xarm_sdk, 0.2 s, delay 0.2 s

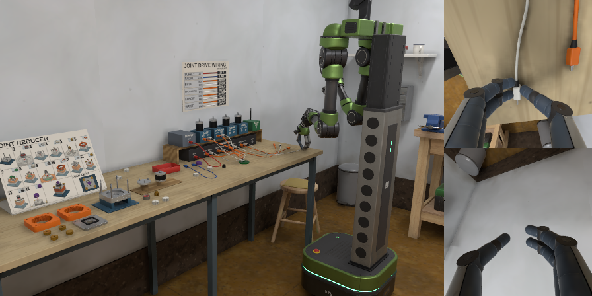R 492 -495 1170, 69 -41 -59, 34 91 -23, 25, tips 0 -21 145, 12 20 146, -12 20 146. L 396 -49 841, -1 -5 -100, 97 -24 0, 7, tips 0 11 144, 12 -13 145, -12 -13 146. Base. Camera -945 2137 1443, 67 -71 -24, -73 -69 0
right.set_servo_cartesian([492.3, -495.0, 1169.5, -158.5, 50.3, 176.4])
right.set_gripper_position(166)
right.move_thumb(0.0, -21.5, 145.4)
right.move_index(11.5, 20.3, 146.5)
right.move_middle(-11.5, 20.1, 146.3)
left.set_servo_cartesian([396.1, -49.2, 841.5, 179.9, 2.9, 76.4])
left.set_gripper_position(48)
left.move_thumb(0.0, 11.3, 143.9)
left.move_index(11.5, -12.8, 145.2)
left.move_middle(-11.5, -13.1, 145.8)
base.move(0.0, 0.0, 0.0)

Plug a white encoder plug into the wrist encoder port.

right.set_servo_cartesian([492.4, -495.1, 1169.6, -158.5, 50.4, 176.4])
right.set_gripper_position(165)
right.move_thumb(0.0, -21.3, 145.3)
right.move_index(11.5, 20.3, 146.9)
right.move_middle(-11.5, 20.2, 146.3)
left.set_servo_cartesian([403.9, -43.3, 921.5, 179.1, 4.3, 84.5])
left.set_gripper_position(0)
left.move_thumb(0.0, 0.8, 139.0)
left.move_index(11.5, -4.5, 142.2)
left.move_middle(-11.5, -2.7, 141.8)
base.move(0.0, 0.2, 0.0)
